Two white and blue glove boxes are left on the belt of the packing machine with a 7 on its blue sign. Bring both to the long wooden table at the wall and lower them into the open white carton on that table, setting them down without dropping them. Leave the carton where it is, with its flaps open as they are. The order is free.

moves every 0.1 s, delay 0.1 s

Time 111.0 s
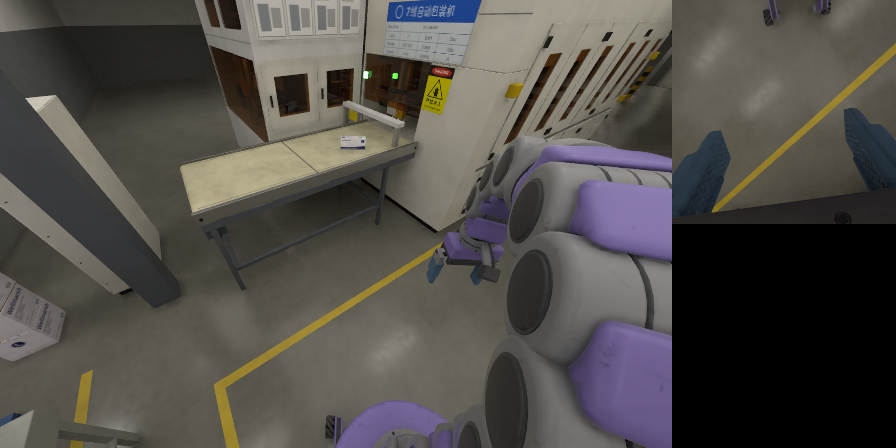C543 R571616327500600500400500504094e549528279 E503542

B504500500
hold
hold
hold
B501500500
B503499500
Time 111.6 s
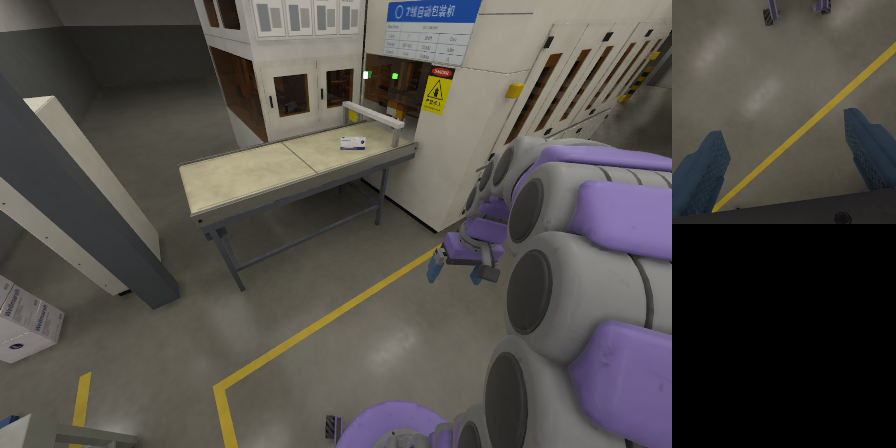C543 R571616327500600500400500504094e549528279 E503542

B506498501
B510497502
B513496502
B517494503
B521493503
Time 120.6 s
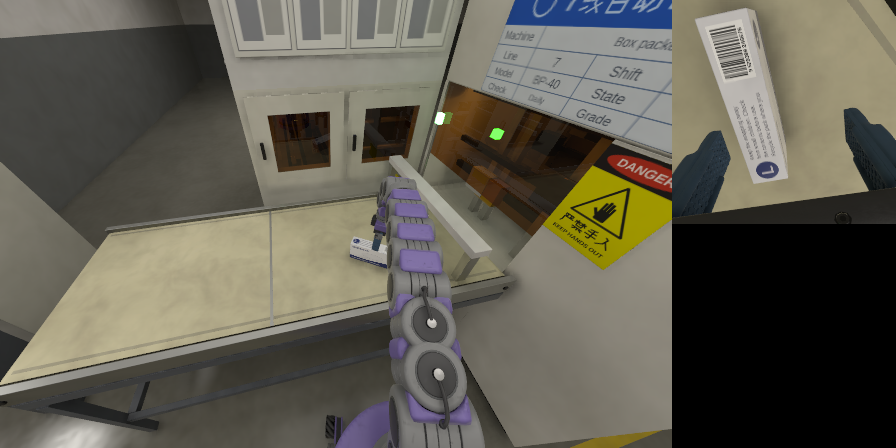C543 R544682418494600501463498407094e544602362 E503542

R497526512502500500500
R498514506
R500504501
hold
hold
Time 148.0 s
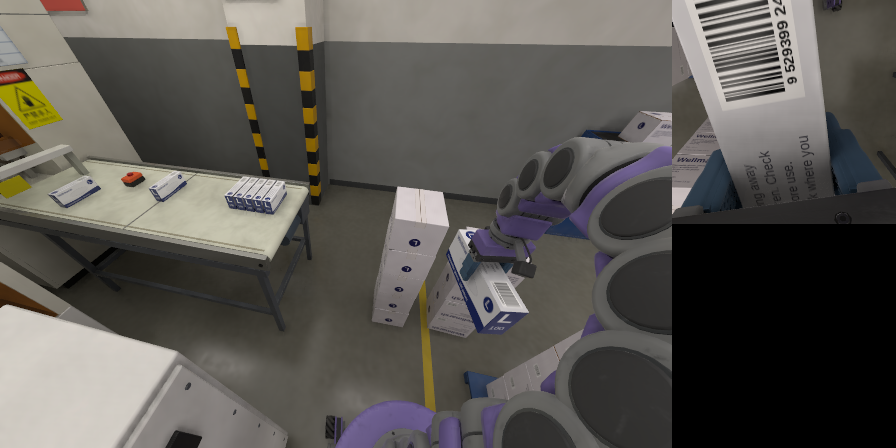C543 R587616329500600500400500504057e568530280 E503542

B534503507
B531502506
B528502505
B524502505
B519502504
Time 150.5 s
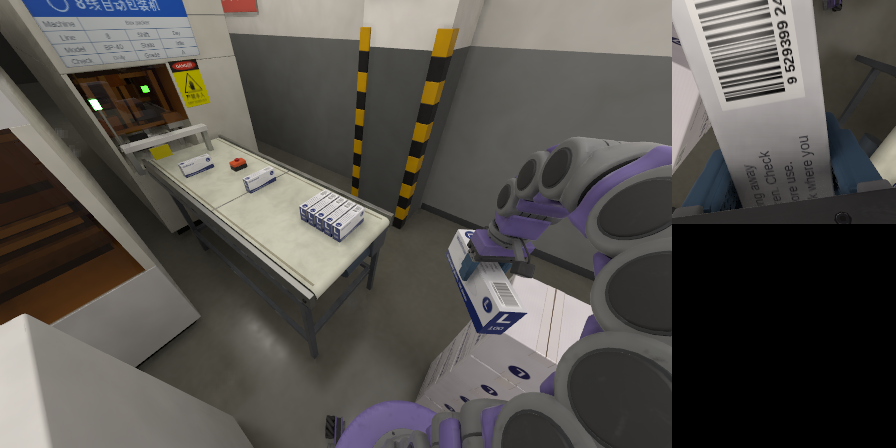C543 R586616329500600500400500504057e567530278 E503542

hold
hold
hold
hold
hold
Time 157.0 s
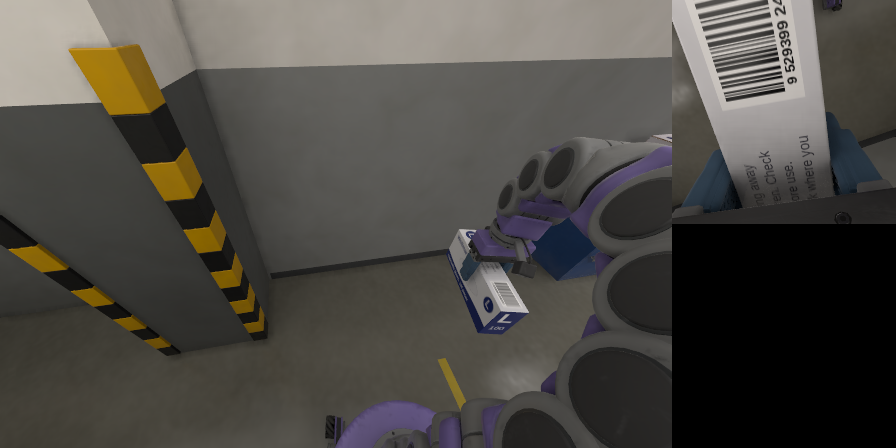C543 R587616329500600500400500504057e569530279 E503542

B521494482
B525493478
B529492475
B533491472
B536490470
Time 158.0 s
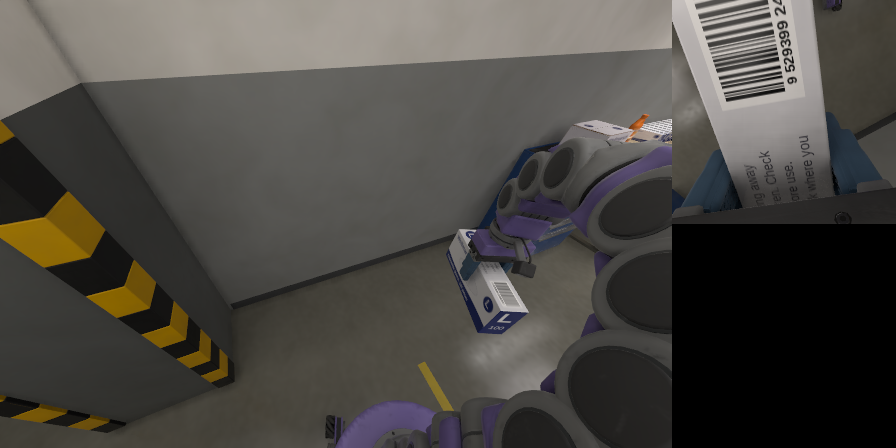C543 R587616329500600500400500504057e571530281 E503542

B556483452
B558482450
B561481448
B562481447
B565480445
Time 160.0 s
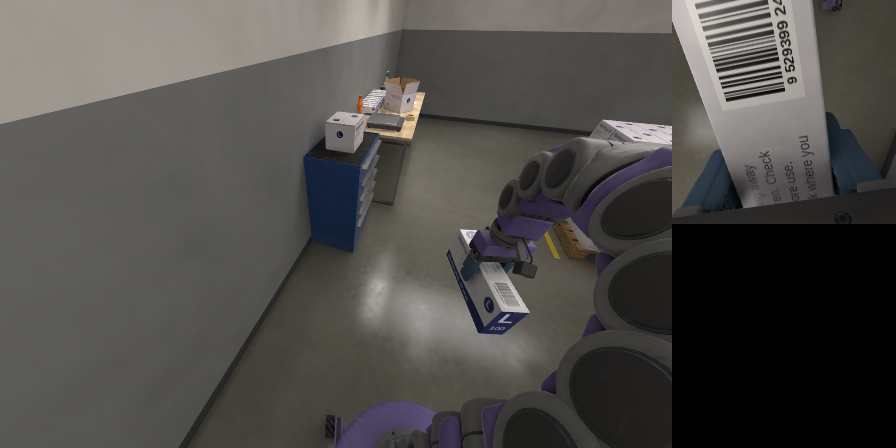C543 R587616329500600500400500504057e572530281 E503542

B565480444
B564480446
B562481447
B558482450
B557483451
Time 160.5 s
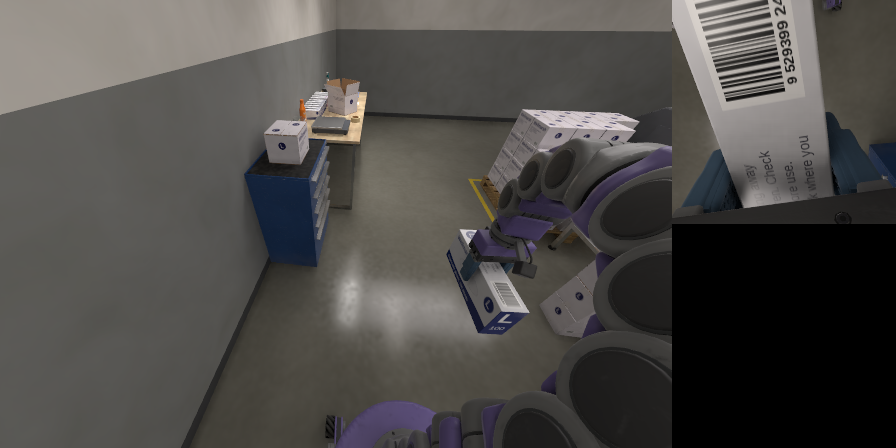C543 R587616329500600500400500504057e571530280 E503542

B554484454
B551485457
B548486459
B545487461
B541488464
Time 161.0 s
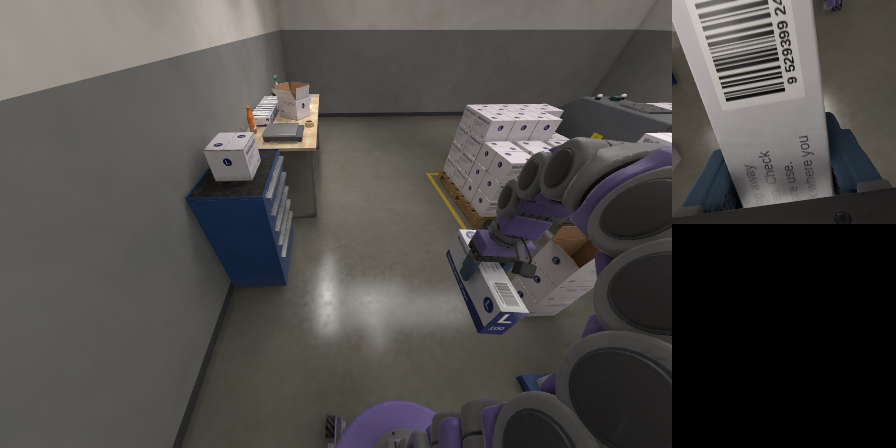C543 R587616329500600500400500504057e570530280 E503542

B538489468
B535490471
B531491474
B527492477
B523494480
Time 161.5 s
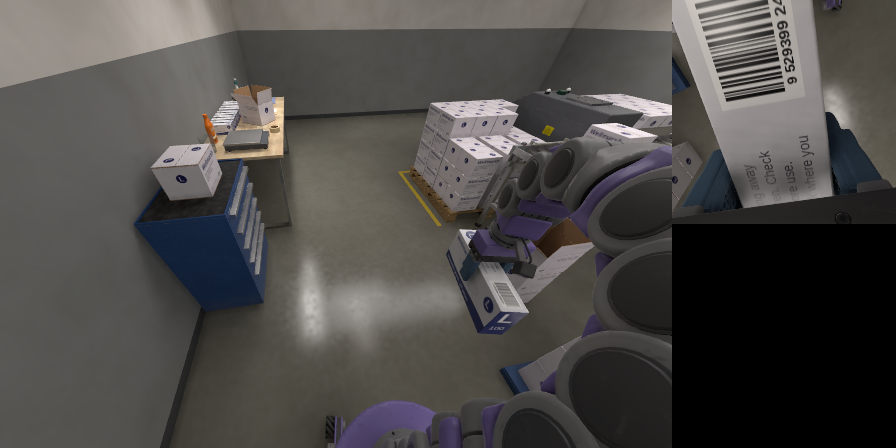C543 R587616329500600500400500504057e569530279 E503542

B519495484
B515496487
B511497491
B507498494
hold
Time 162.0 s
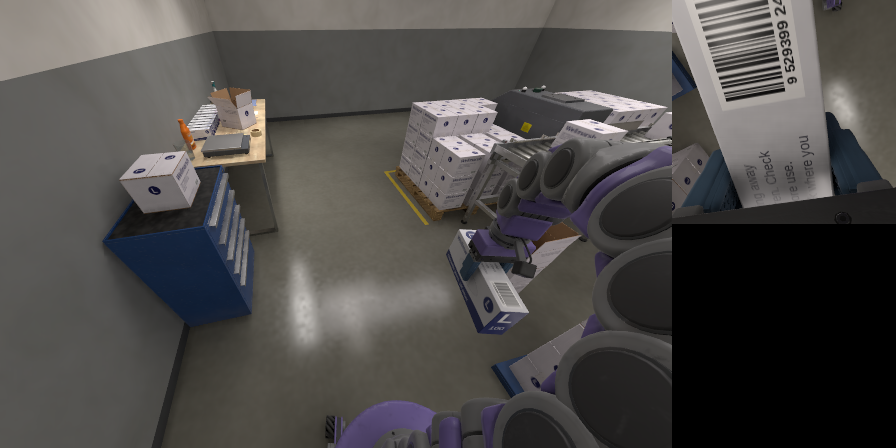C543 R586616329500600500400500504057e568530278 E503542

B502500500
B504501501
B508501501
B512500501
B516500501
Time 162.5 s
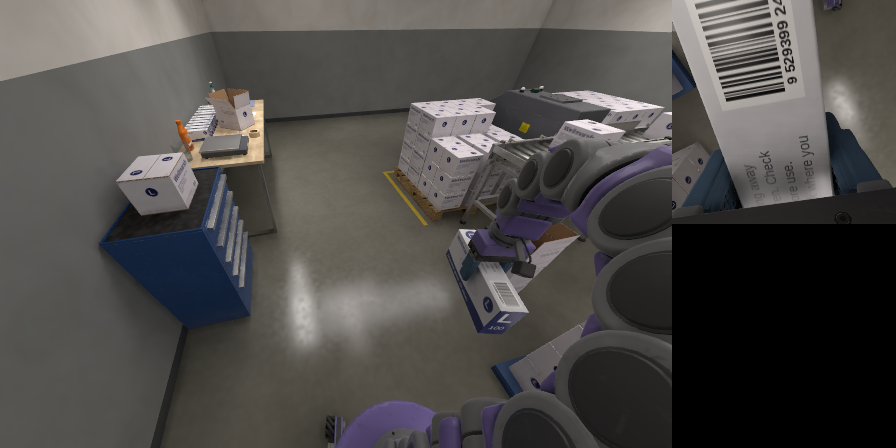C543 R587616329500600500400500504057e568530279 E503542

B519501502
B522501502
B526501502
B529501502
B533502503
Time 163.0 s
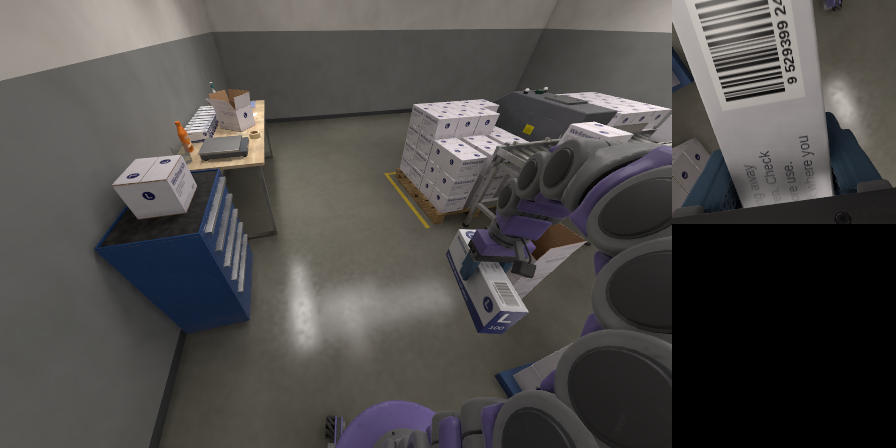C542 R587616329500600500400500504057e568530280 E503542

B536502503
B539502503
B542501503
B545501503
B547502504
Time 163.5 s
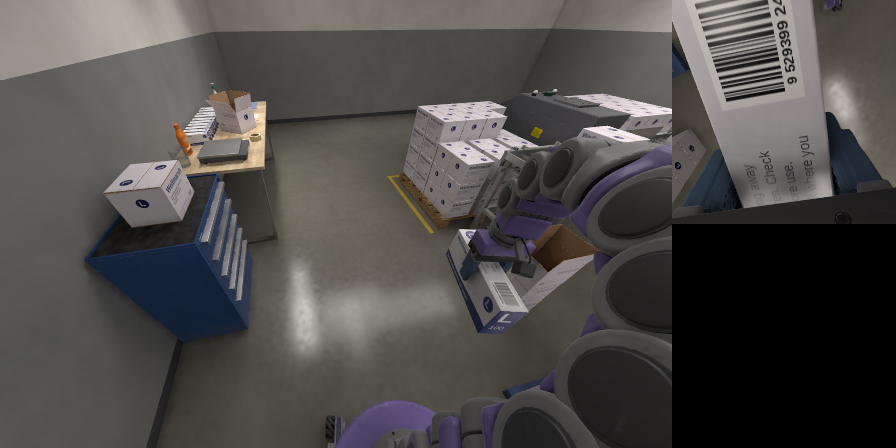C543 R587616329500600500400500504057e568530281 E503542

B550503504
B554503504
B556502504
B558502505
B560502505
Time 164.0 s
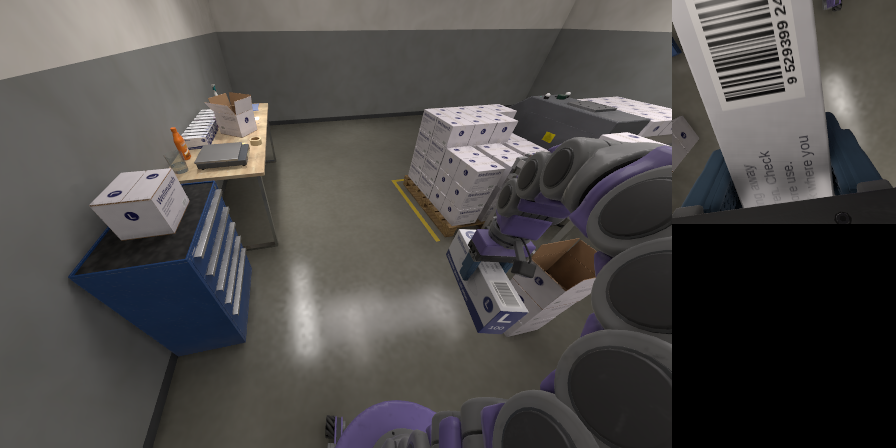C543 R587616329500600500400500504057e568530282 E503542

B562503505
B564503505
B566503505
B569503505
B570503506
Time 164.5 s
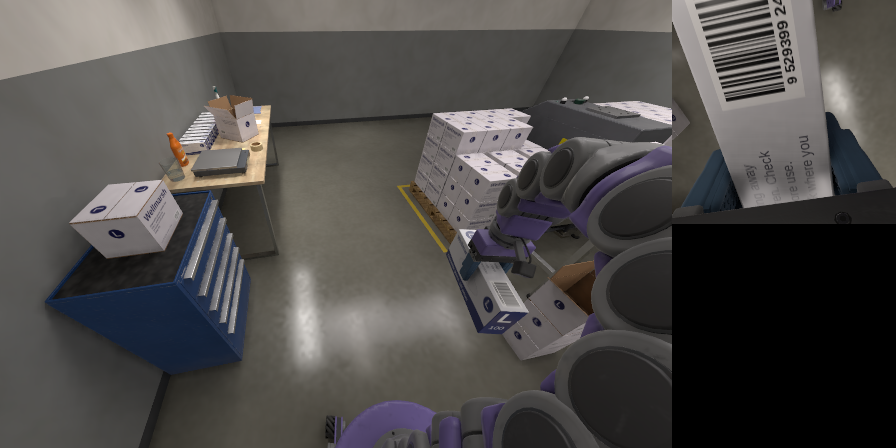C543 R587616329500600500400500504057e568530282 E503542

B571503506
B573504506
B573504506
B575503506
B575503506
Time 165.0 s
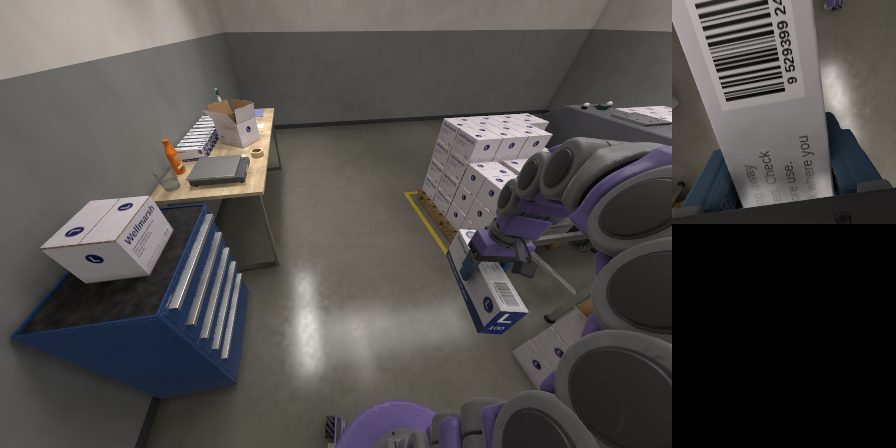C543 R587616329500600500400500504057e568530283 E503542

B575503506
B576503506
B576503506
B576504506
B577504506
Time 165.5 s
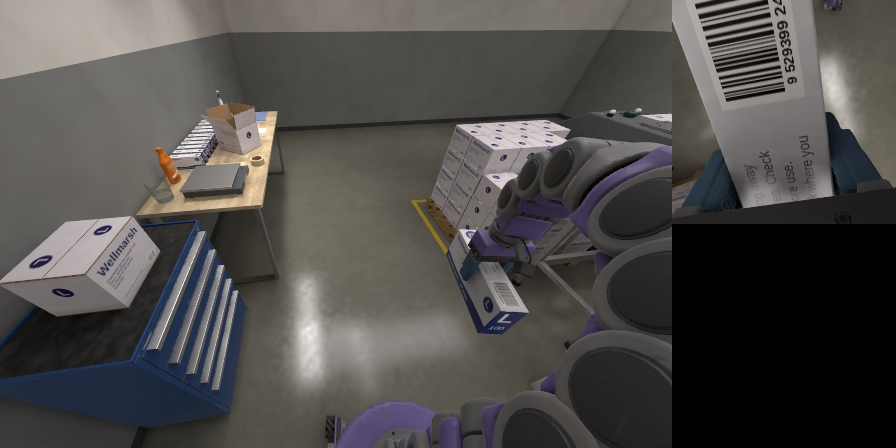C543 R587616329500600500400500504057e568530282 E503542

B576504506
B576503506
B575503506
B575503506
B574503506
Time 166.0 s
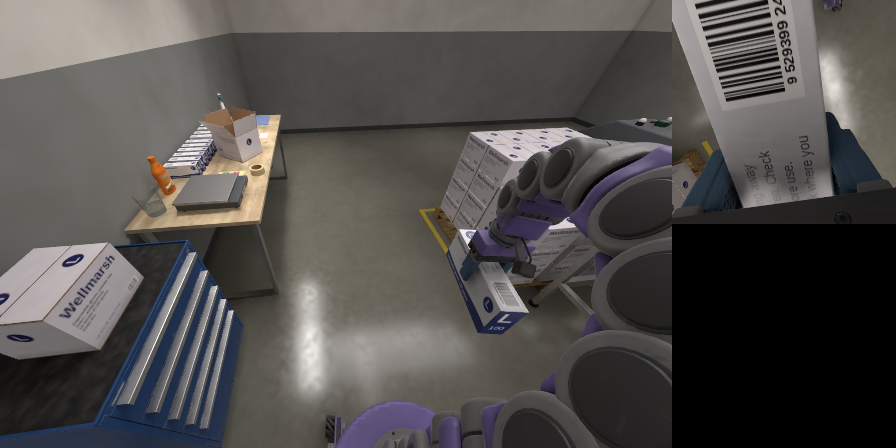C543 R587616329500600500400500504057e568530282 E503542

B573503505
B572503505
B571504506
B569504506
B567503505
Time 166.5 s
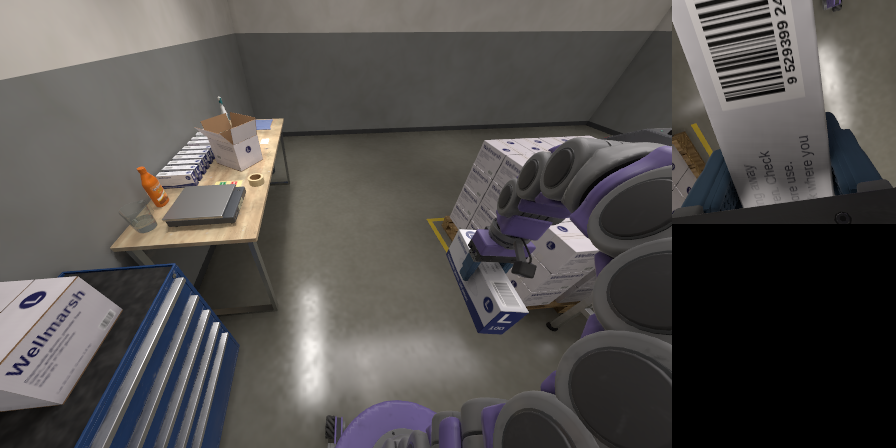C543 R586616329500600500400500504057e568530282 E503542

B566503505
B564503505
B561502505
B559502505
B556502505
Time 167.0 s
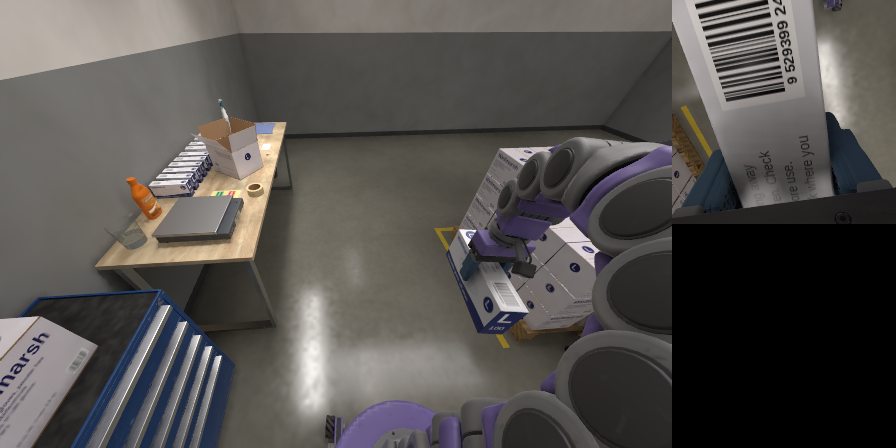C543 R587616329500600500400500504057e568530281 E503542

B555503504
B552503504
B549502504
B546502504
B543502503
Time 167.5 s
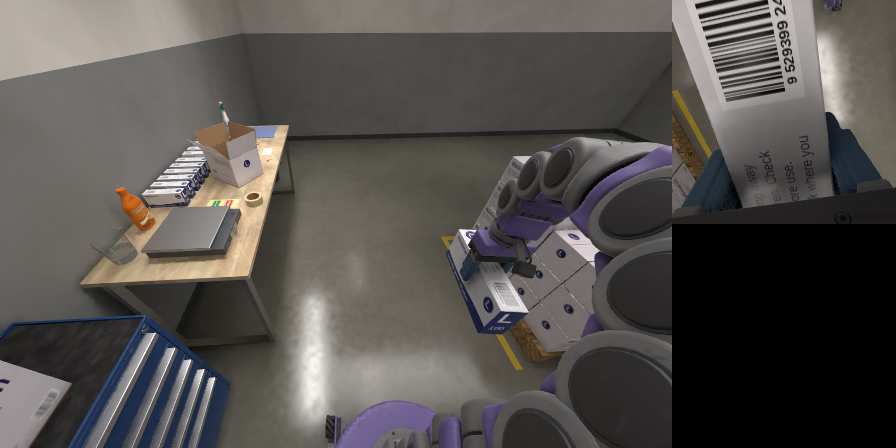C543 R587616329500600500400500504057e568530280 E503542

B540502503
B538501503
B534501503
B531501502
B527501502
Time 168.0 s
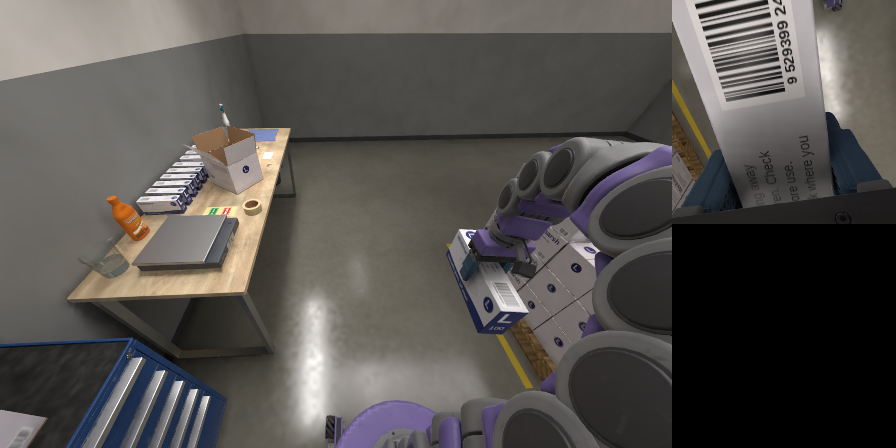C543 R587616329500600500400500504057e568530279 E503542

B524501502
B521501502
B517501501
B514501501
B510500501
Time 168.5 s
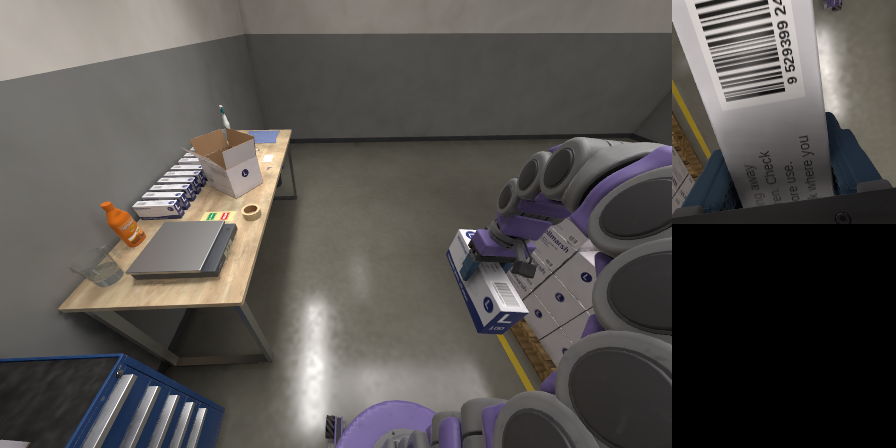C543 R587616329500600500400500504057e568530278 E503542

B507500501
hold
hold
hold
hold
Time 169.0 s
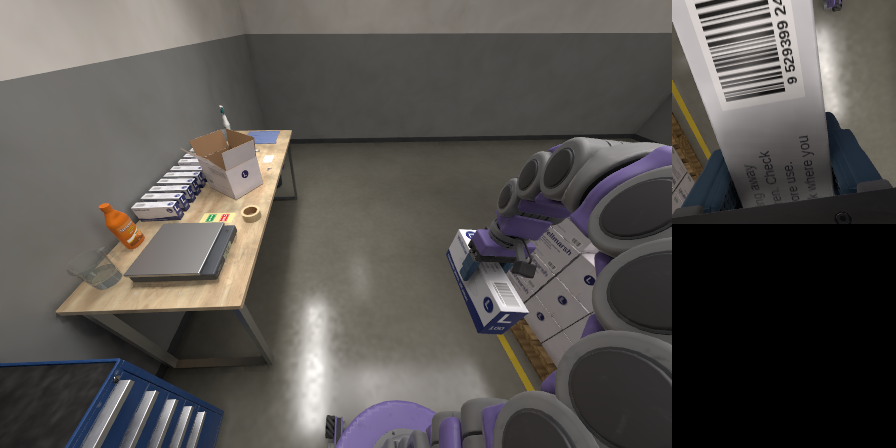C543 R587616329500600500400500504057e568530278 E503542

hold
hold
B502499501
B505498503
B509496505
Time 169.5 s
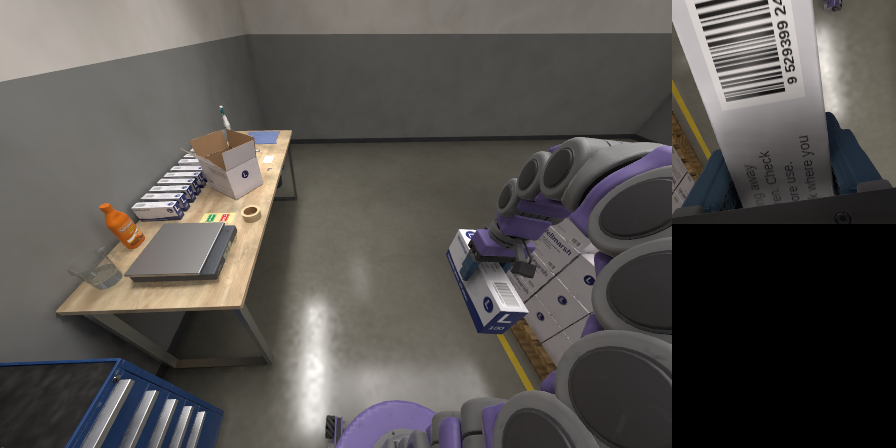C542 R587616329500600500400500504057e569530279 E503542

B512495507
B515494509
B518492511
B522491513
B525490515
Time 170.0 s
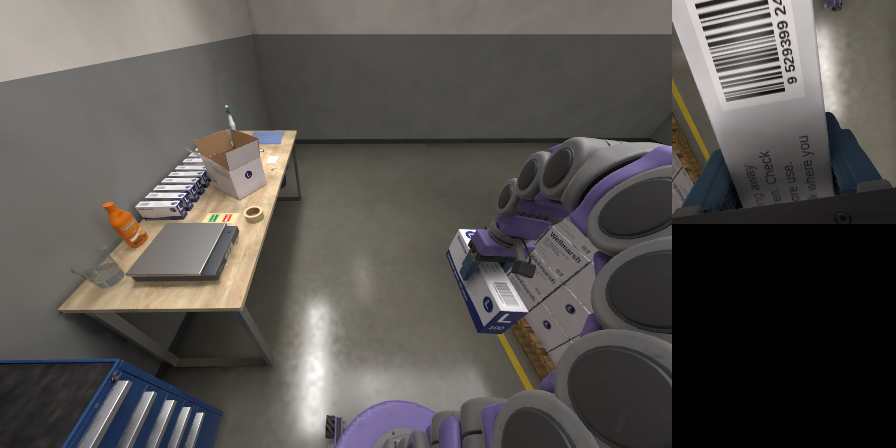C543 R587616329500600500400500504057e569530280 E503542

B528489516
B531487518
B534486520
B537485522
B540484523
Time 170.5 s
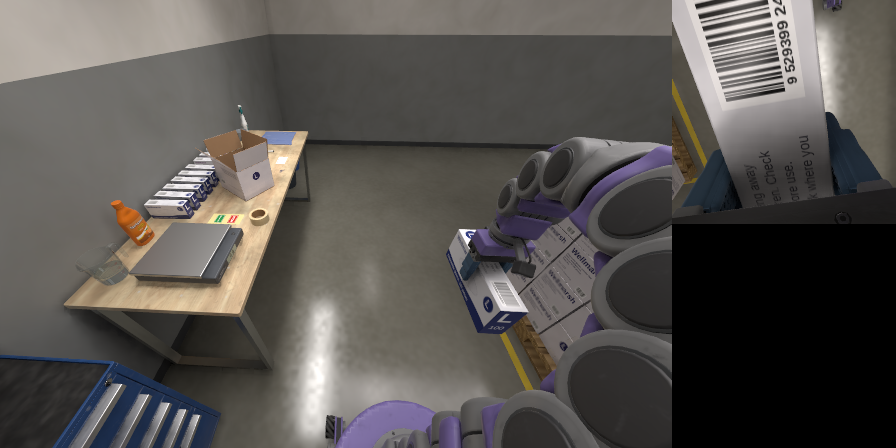C543 R587616329500600500400500504057e569530281 E503542

B542483525
B545482527
B547482528
B550481529
B553479531
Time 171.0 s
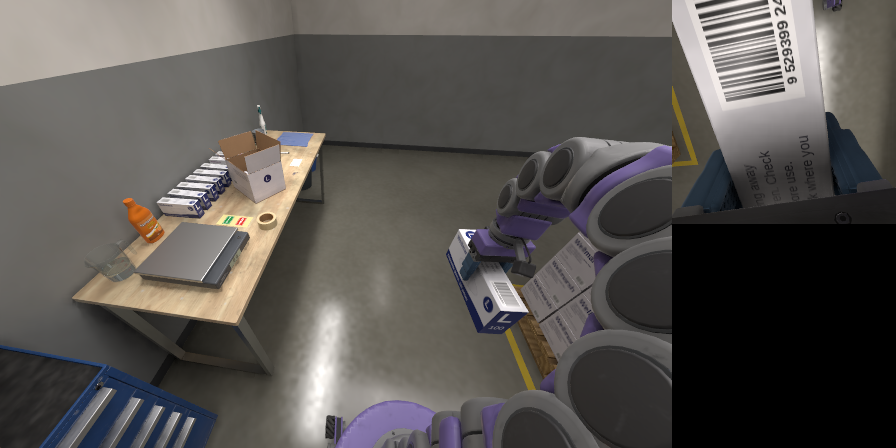C543 R587616329500600500400500504057e569530282 E503542

B555478533
B557478534
B558477534
B560476535
B562476537
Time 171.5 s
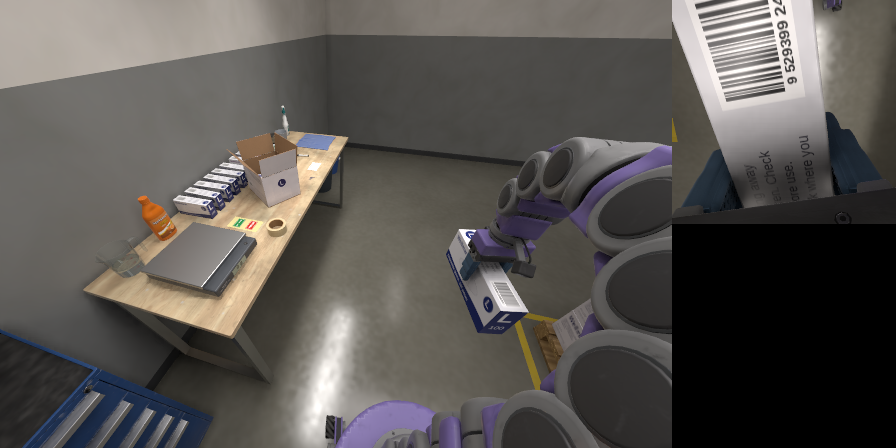C543 R587616329500600500400500504057e569530282 E503542

B564476538
B566475538
B567474539
B568474540
B568474540
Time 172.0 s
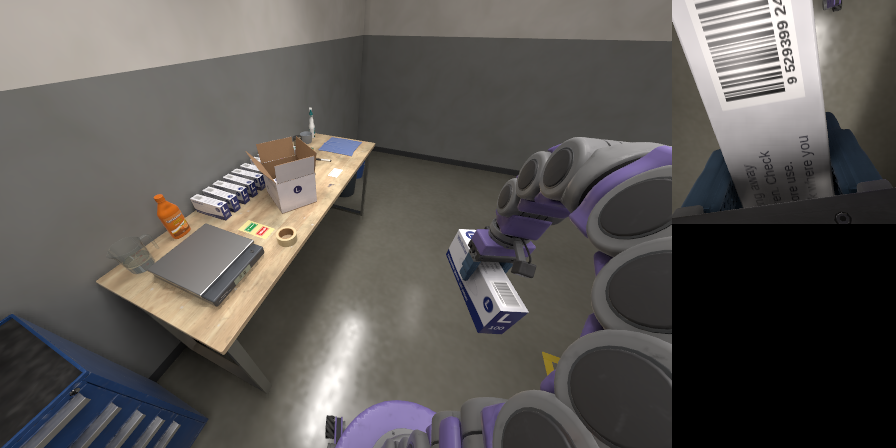C543 R587616329500600500400500504057e569530282 E503542

B570473541
B571473542
B572473542
B571473542
B572472542
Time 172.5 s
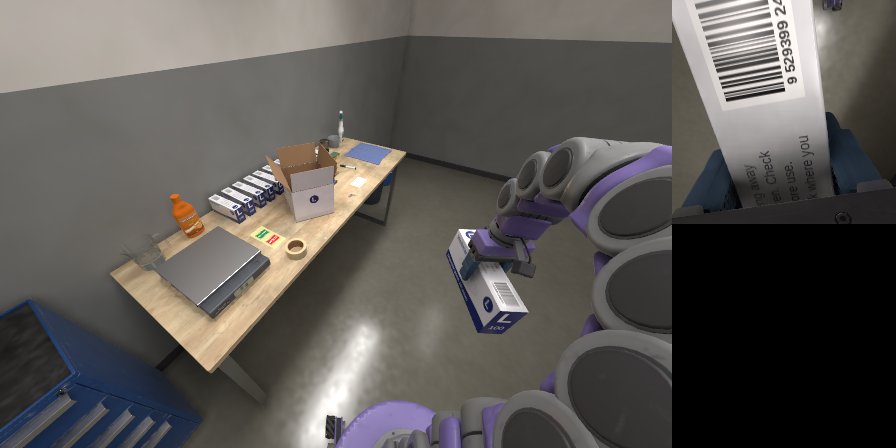C543 R586616329500600500400500504057e569530283 E503542

B571472542
B572473542
B572473542
B571473541
B570473541
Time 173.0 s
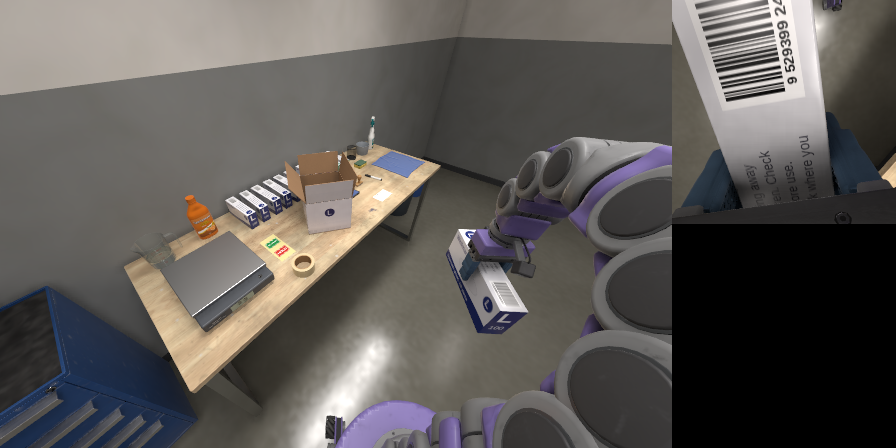C543 R586616329500600500400500504057e568530282 E503542

B570473541
B568474540
B568474540
B566475539
B566475539
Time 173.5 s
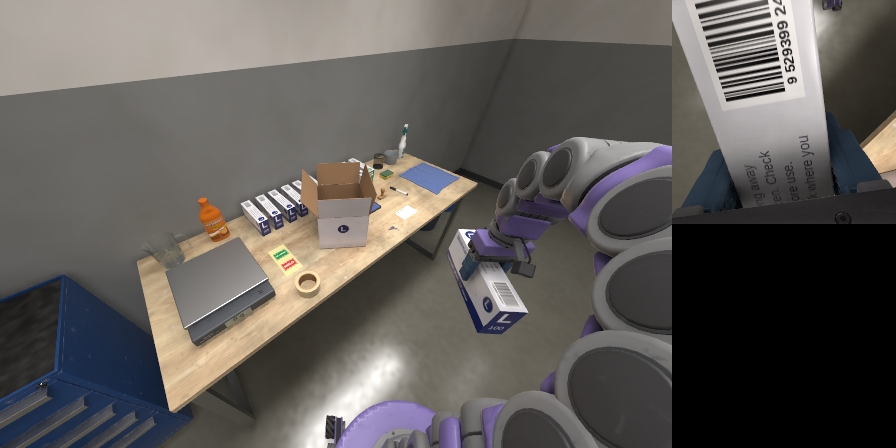C543 R586616329500600500400500504057e568530282 E503542

B563475537
B562476536
B560477536
B559477535
B557478533
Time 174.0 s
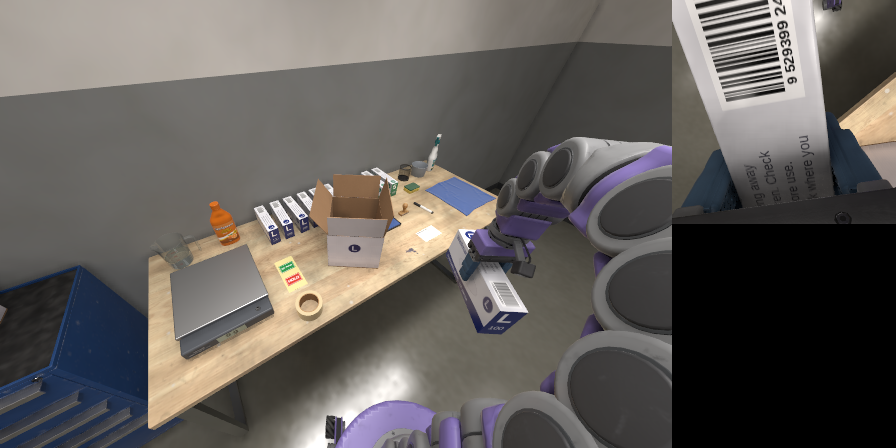C543 R586616329500600500400500504057e568530282 E503542

B554479532
B552479531
B550480529
B548481528
B545483527
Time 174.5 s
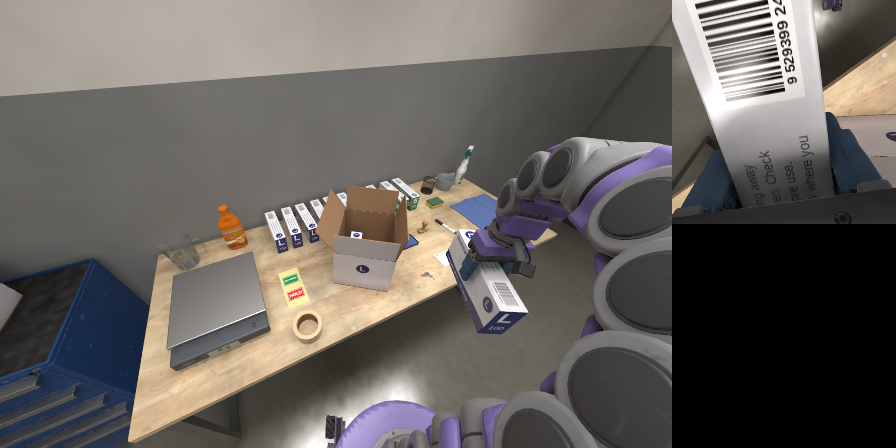C543 R586616329500600500400500504057e568530281 E503542

B542483525
B539484523
B537485522
B534487520
B530488518
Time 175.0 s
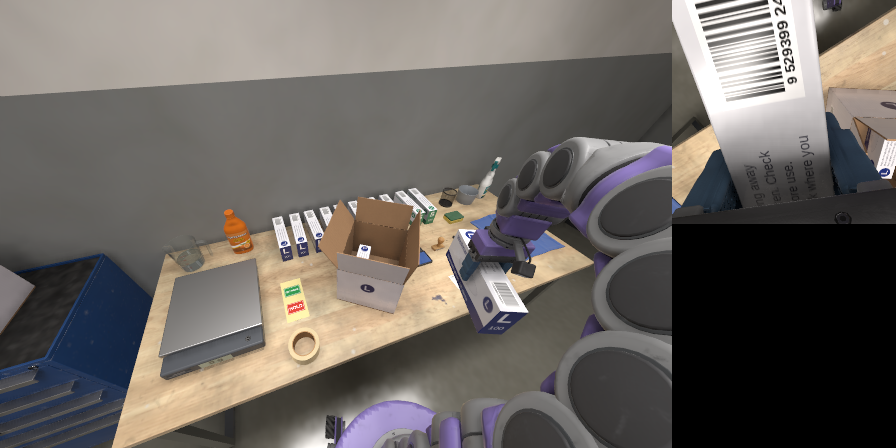C543 R586616329500600500400500504057e568530280 E503542

B528489516
B525490515
B521491513
B518492511
B515493509
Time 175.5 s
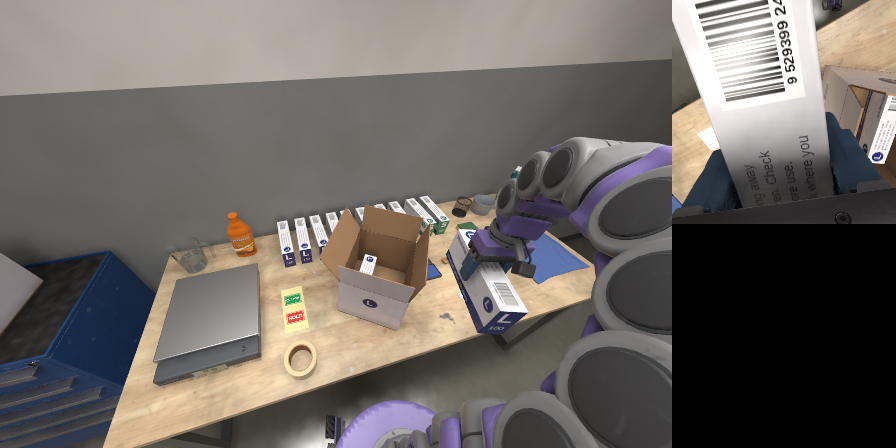C543 R586616329500600500400500504057e568530279 E503542

B512495507
B509497505
B505498503
hold
hold
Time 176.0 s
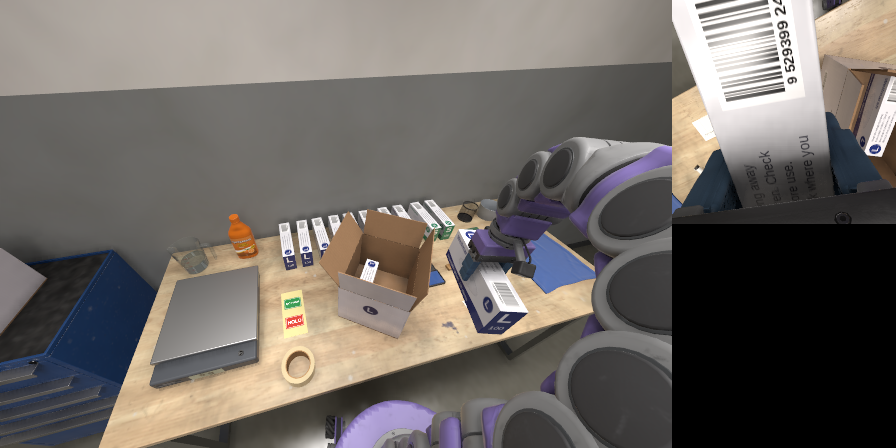C543 R586616329500600500400500504057e568530278 E503542

hold
hold
R485498516500504500500
R471497532500508500500
R464498541500509499500
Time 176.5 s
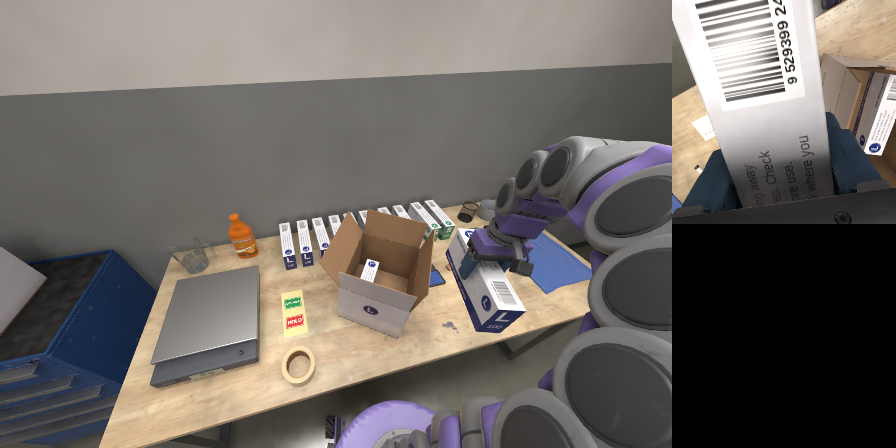C542 R582616334500600500400500509057e564530285 E503542

R464499539500509500500
R464499537501509500500
R465499538501509500500
R465501538501509500500
R466504537501509500500
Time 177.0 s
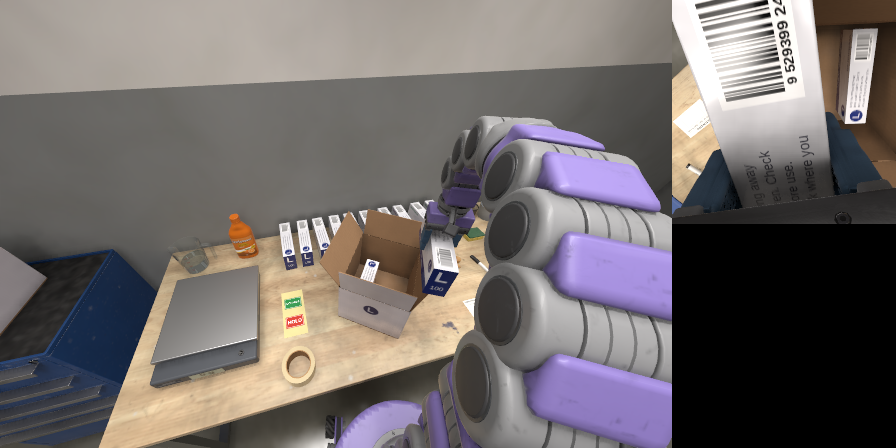C543 R564616356501600499403501526057e551534303 E503542

R471516531500508500500
R477530525501506501500
R487541514501504501500
R495547503
R499549498
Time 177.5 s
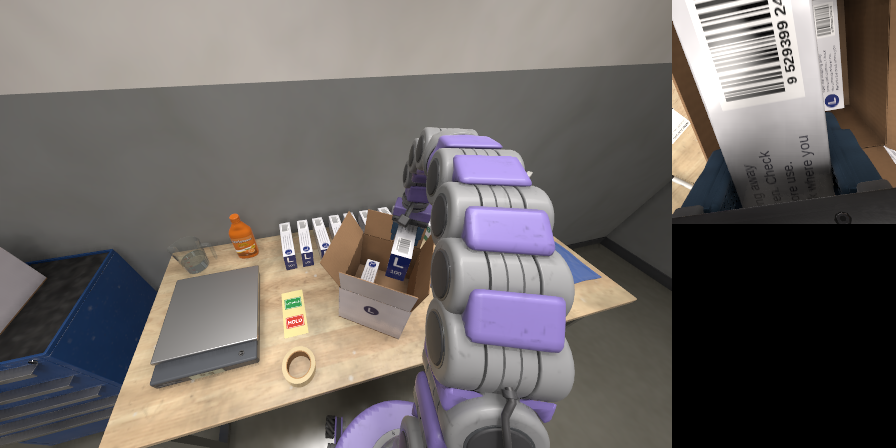C543 R552632369500600500407500536057e545544317 E503542

R501549498
R501549497
R501549496
R501550497
R501550497
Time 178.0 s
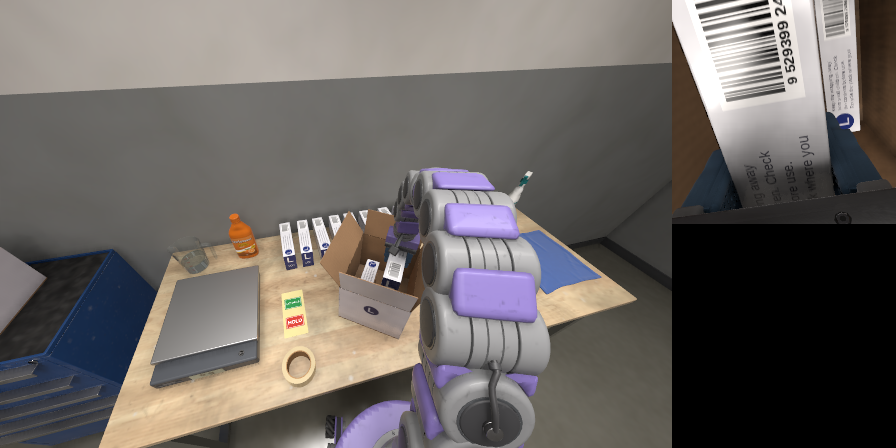C543 R552660370500600500407500536057e546558326 E503542

R501550497
R501549496
R501548497
R501548497
R501543496
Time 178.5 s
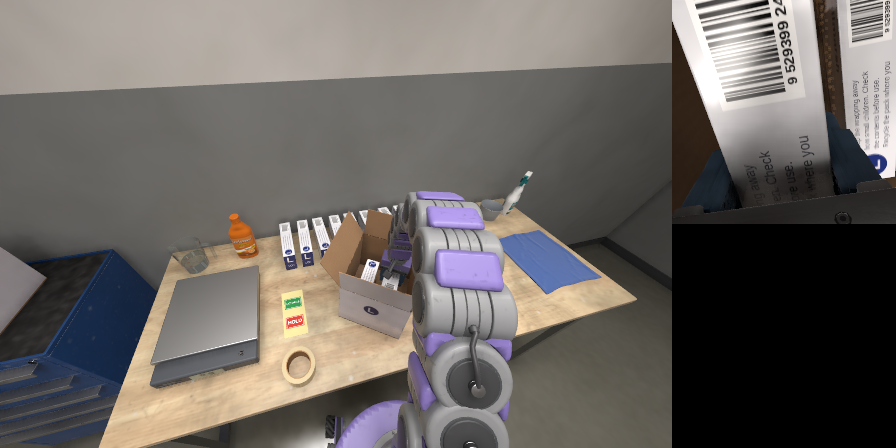C543 R552688370500600500407500536057e548577337 E503542

R501535497
R501528496
R501520498
R501514498
R500511497
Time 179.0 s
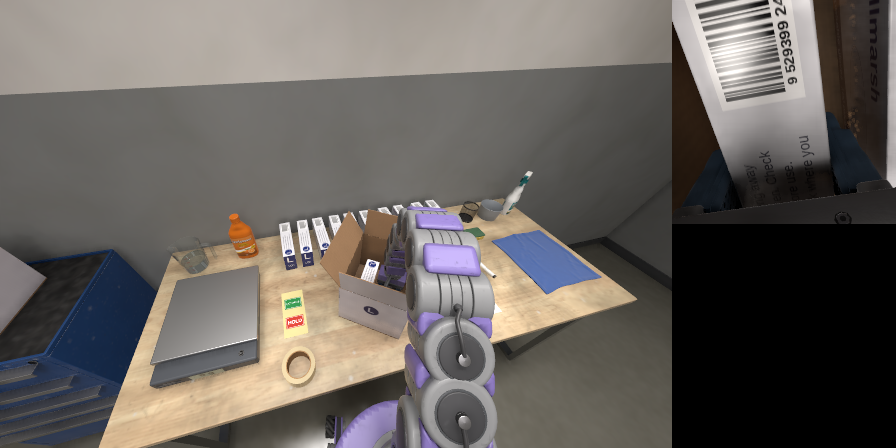C543 R552705369500600500407500536057e548589342 E503542

R500506498
hold
hold
R501500499500500500514
R501500499500500500512
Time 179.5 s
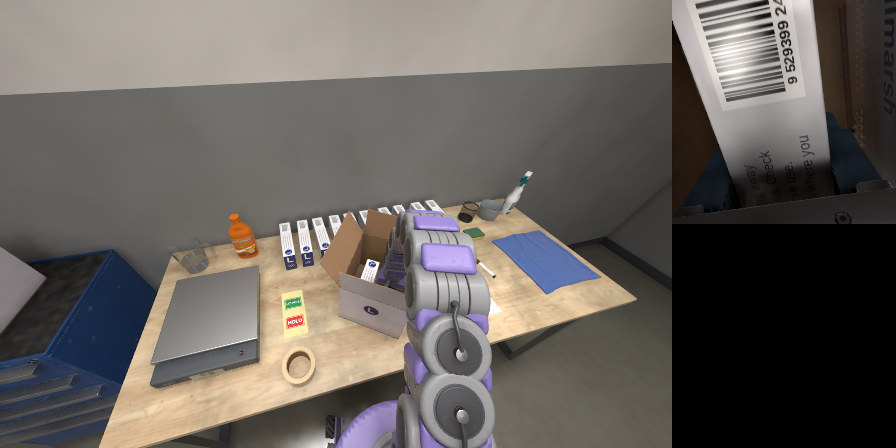C543 R552708369500600500407500536057e549591343 E503542

hold
R500499499
R500492499
R500482499
R500469498
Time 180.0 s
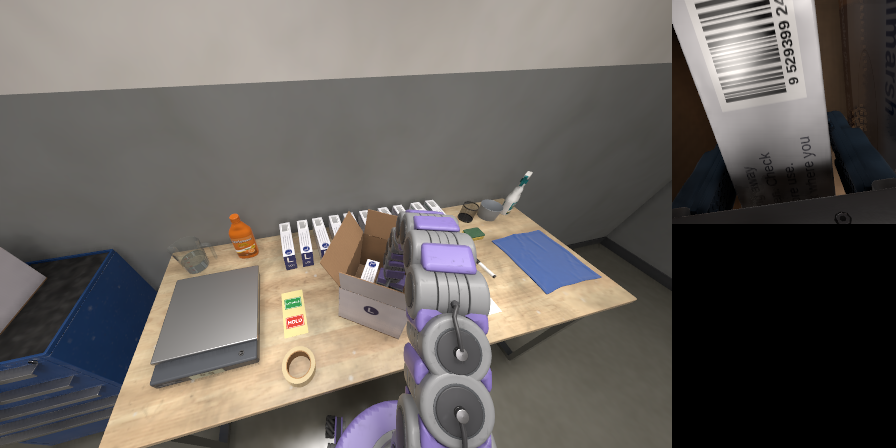C543 R552706369500600500407500536069e548588342 E503542

R500459498
R501451500
R501447501
R500446500
R500446500
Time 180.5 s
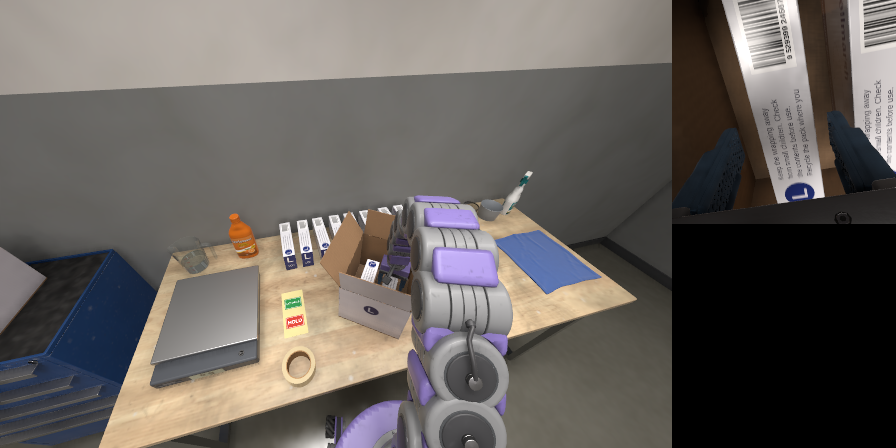C543 R552682369500600501407500536069e547569332 E503542

R500447499
R501447498
R501447499
R501446500
R500445500
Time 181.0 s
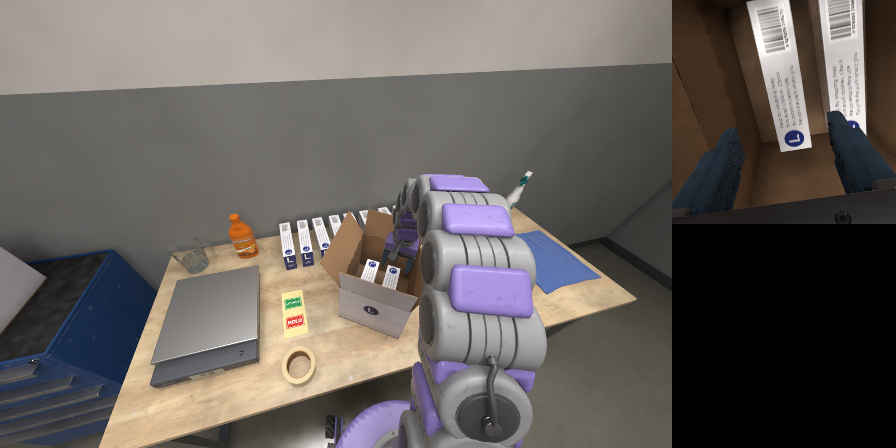C543 R552654369500600501407500536069e546552322 E503542

R500447499
R501447498
R503448493
R507453483499497500525
R513463470499493500500
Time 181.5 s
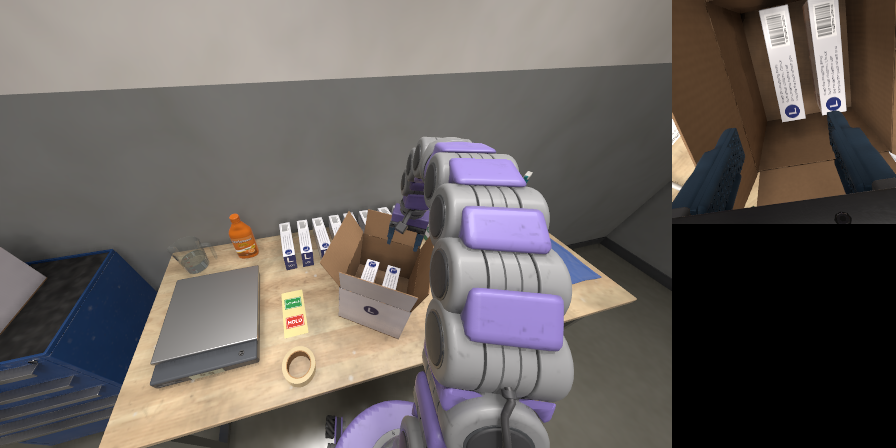C543 R553626367500600501407500536069e546538311 E503542

R518477459499490500500
R521487453500489500500
R521493451499488500500
R521495450499488500500
R521496450499489500500
